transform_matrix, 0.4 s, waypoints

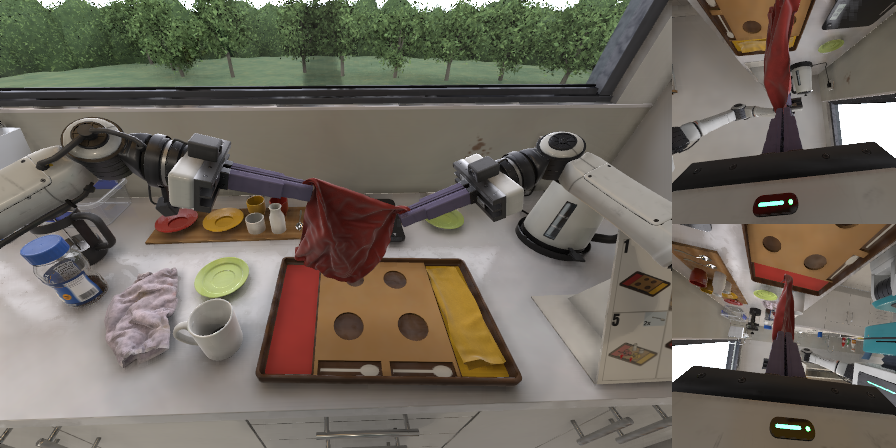R 524 -151 245, -7 92 -39, -100 -8 0, 2. L 507 27 317, 7 -95 -30, 100 8 0, 2. Base. Head -3 39. Camera 155 -5 532, 78 -4 -63, -5 -100 0
right matrix: 0.029 -0.997 -0.070 0.524 -0.393 -0.076 0.916 -0.151 -0.919 0.001 -0.394 0.245; gripper: 0.002
left matrix: -0.026 0.997 0.071 0.507 0.303 0.076 -0.950 0.027 -0.953 -0.003 -0.304 0.317; gripper: 0.002
base: 0.000 0.000 0.000
head: -0.053 0.680

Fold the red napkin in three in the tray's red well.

right matrix: 0.032 -0.992 -0.118 0.536 -0.330 -0.122 0.936 -0.124 -0.943 0.010 -0.332 0.204; gripper: 0.000
left matrix: -0.026 0.997 0.071 0.501 0.299 0.076 -0.951 0.002 -0.954 -0.003 -0.300 0.335; gripper: 0.000
